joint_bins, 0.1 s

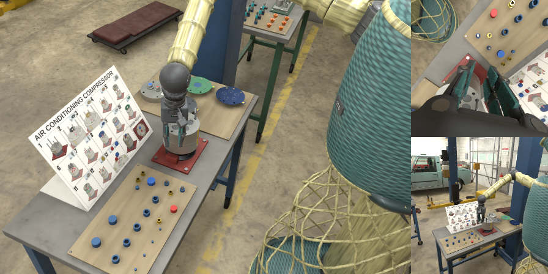R joints 103 35 60 114 90 65 -20, 645 -76 174, 1 0 -100, 99 12 1, 29. Torso joints 829. Camera 567 762 991, -2 -72 -69, -100 -4 7

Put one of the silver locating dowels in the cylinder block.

125 124 127 126 125 125 165 66 128
